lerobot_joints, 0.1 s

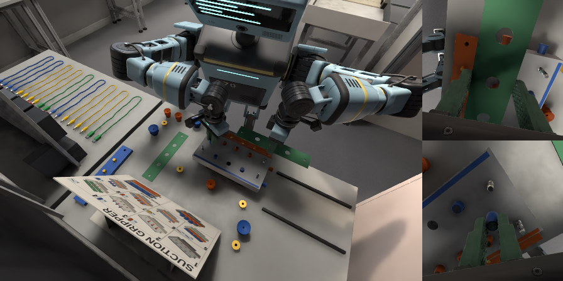R joints 137 18 -96 107 106 -85 122, 423 -23 129, 1 -1 -100, -56 -83 1, 14. L joints 148 48 -101 122 -68 89 -30, 407 195 175, 0 0 -100, 98 -21 0, 51. Torso joints 381. Base. Camera 841 85 729, -56 -15 -82, -30 95 3
{"right_j1.pos": 137.0, "right_j2.pos": 17.8, "right_j3.pos": -96.4, "right_j4.pos": 107.1, "right_j5.pos": 105.9, "right_j6.pos": -85.1, "right_j7.pos": 121.9, "right_grip.pos": 13, "left_j1.pos": 148.0, "left_j2.pos": 47.9, "left_j3.pos": -100.9, "left_j4.pos": 122.0, "left_j5.pos": -67.9, "left_j6.pos": 89.2, "left_j7.pos": -30.3, "left_grip.pos": 46, "t1.pos": 380.5, "forward.pos": 0.0, "left.pos": 0.0, "turn_left.pos": 0.0}

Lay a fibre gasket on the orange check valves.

{"right_j1.pos": 136.2, "right_j2.pos": 10.9, "right_j3.pos": -96.2, "right_j4.pos": 97.3, "right_j5.pos": 105.7, "right_j6.pos": -86.2, "right_j7.pos": 121.2, "right_grip.pos": 7, "left_j1.pos": 149.2, "left_j2.pos": 55.0, "left_j3.pos": -100.1, "left_j4.pos": 128.3, "left_j5.pos": -67.0, "left_j6.pos": 91.3, "left_j7.pos": -30.3, "left_grip.pos": 38, "t1.pos": 380.4, "forward.pos": 0.0, "left.pos": 0.0, "turn_left.pos": 0.0}
